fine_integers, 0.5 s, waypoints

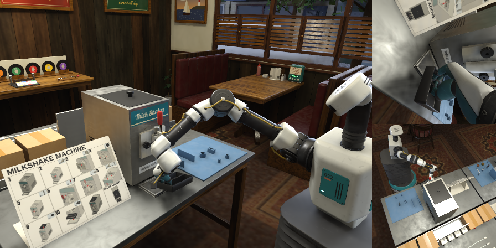R 393 -558 73, -53 -8 -84, 23 -97 -6, 2, tips 17 38 124, 27 54 125, 9 56 125, -10 43 56, -22 42 51. Base. Camera 956 313 759, -56 -75 -36, -81 59 3
39342,-55802,7294,29824,3766,-8800,190,1684,3774,12435,2691,5352,12495,855,5576,12498,-996,4294,5561,-2174,4165,5123,0,0,0

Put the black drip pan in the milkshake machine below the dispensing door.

40796,-62062,4866,29654,3806,-8721,0,1913,7072,10832,2078,3928,11860,484,3936,11528,-1007,4318,5518,-2107,4077,5210,-48,3,0
